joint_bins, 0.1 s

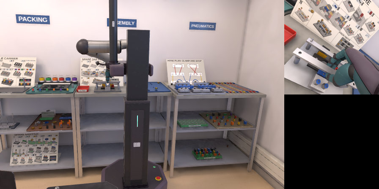R joints -95 91 -67 124 134 43 -47, 428 198 92, 1 3 -100, 100 -1 1, 13, tips 15 31 124, 24 59 126, 6 59 125, -10 44 56, -22 42 51. Torso joints 837. Base. Camera -1489 186 472, 96 -15 -25, -15 -99 3

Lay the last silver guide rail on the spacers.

128 128 128 128 128 128 128 1 128 128 128 128 128 128 128 128 128 128 128 128 128 128 128 128 128 128 128
